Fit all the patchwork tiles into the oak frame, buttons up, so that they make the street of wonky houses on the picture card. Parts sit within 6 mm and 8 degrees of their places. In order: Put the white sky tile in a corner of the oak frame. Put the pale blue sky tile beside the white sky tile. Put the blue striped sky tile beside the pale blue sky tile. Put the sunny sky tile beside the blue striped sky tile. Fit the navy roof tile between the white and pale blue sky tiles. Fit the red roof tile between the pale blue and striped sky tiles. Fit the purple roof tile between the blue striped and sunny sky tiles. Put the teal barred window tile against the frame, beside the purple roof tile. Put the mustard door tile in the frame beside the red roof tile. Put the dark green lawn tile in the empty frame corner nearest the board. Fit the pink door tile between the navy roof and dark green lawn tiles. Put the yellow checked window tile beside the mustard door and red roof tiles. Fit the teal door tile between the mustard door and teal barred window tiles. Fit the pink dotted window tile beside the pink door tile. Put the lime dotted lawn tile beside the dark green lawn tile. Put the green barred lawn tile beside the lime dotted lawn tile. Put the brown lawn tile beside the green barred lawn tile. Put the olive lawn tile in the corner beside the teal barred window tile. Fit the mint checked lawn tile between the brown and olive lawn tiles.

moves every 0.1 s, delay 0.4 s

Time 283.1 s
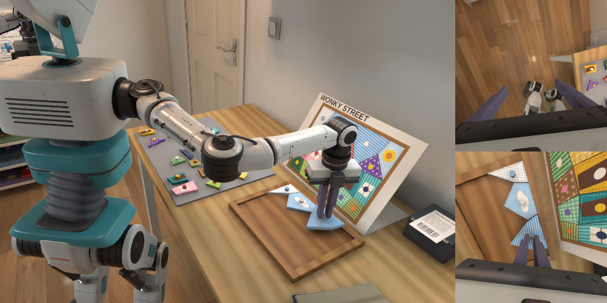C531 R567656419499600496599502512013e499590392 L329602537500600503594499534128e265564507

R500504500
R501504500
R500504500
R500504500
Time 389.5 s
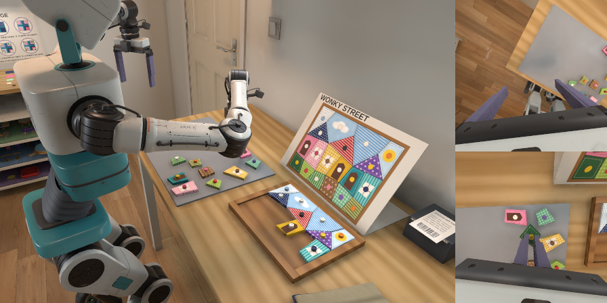C531 R510651504497600501535502406013e503598428 L412602549502600502590499456128e346564575

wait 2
R500501498500499500500
R500501494500497500500
R500501487500494500500
R501501479500491500500
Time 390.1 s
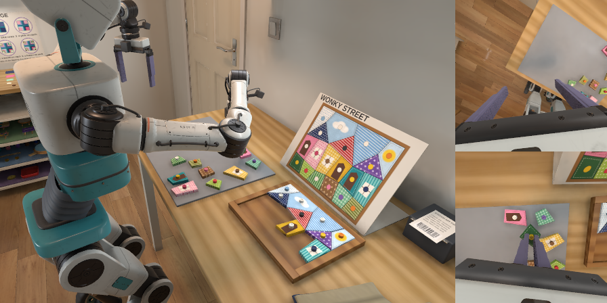C531 R510651504497600501535502406013e503598428 L412602550502600502590499457128e345564575

R503501468500488500500e508497467
R504500458499486501500e509491457
R504499451499486501500
R505499449500486501500
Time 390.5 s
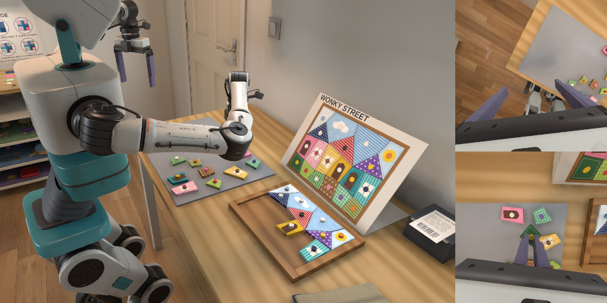C531 R510652500497600501542502409013e504599425 L412602550502600502590499457128e345564575

R505499448499486501500
R505499447499486501500
R503501446499486501500
R502504447499486500500
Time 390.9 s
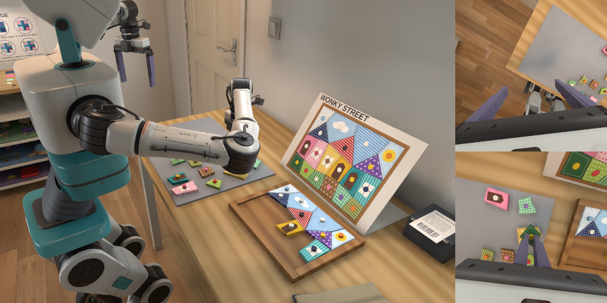C531 R511652479497600500562502421013e508597402 L412602550502600502590499457128e345564575

R503504451500485500500
R504504457500486501500
R505504467499488501500
R504504478499490500500
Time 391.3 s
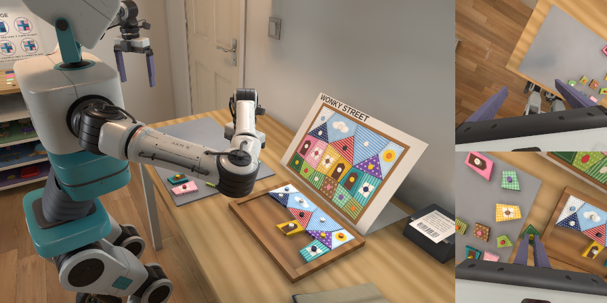C531 R512652458497600499575502434013e506595384 L412602550502600502590499457128e345564575

R502504486499493500500
R501504491500495500500
R501504496
R501504499
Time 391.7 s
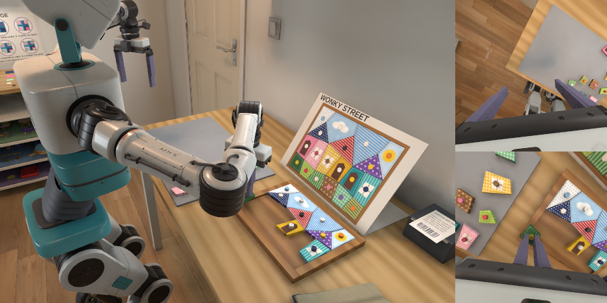C531 R514654440497600499588502452013e498591365 L412602550502600502590499457128e345564575

R501504500
R500504500
R500503500
R501503500
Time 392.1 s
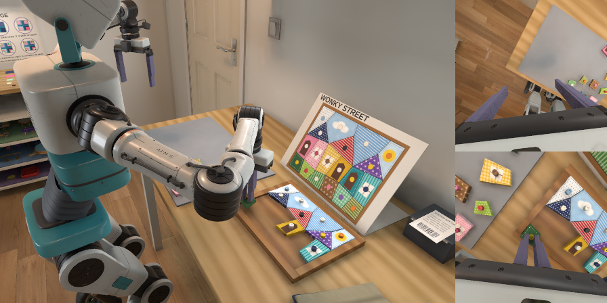C531 R514656438497600498590502456013e497591363 L412602550502600502590499457128e345564575

hold
R500501500
hold
hold
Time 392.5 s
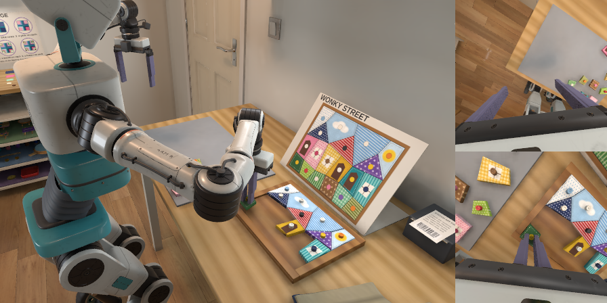C531 R514657438497600498590502456013e497591363 L412602550502600502590499457128e345564575

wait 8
R500501500
R500502500
R500503500
R500503500
R500502500
R500502500
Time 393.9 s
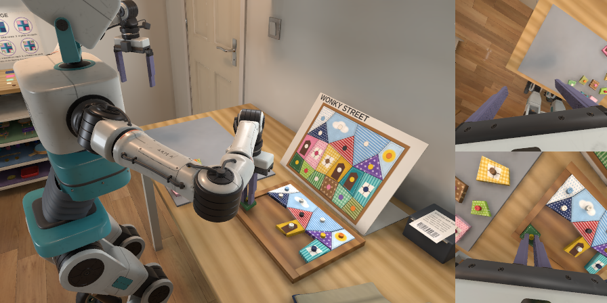C531 R514657438497600498590502456013e497591363 L412602550502600502590499457128e345564575

R500503500
R500504500
R500503500
R500502501
